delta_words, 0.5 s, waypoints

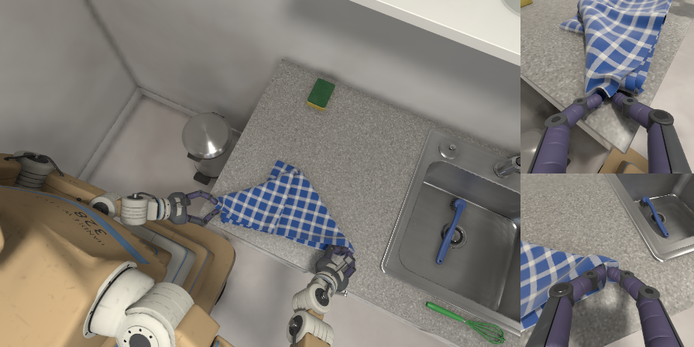R 249 978 68, 53 68 50, 69 -1 -72, 0, tips 0 -9 148, 0 7 148. L -128 1032 209, 81 57 15, 18 0 -98, 13, tips 0 15 146, 0 -15 146. Camera 1956, 1 96 29, 100 -1 0

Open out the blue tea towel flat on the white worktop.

R right 39 up 4 near 30 tipaway 1 cw 4 tipright 1t500517492i500477488 L left 1 down 4 tipaway 0 open 2t500500500i500498501
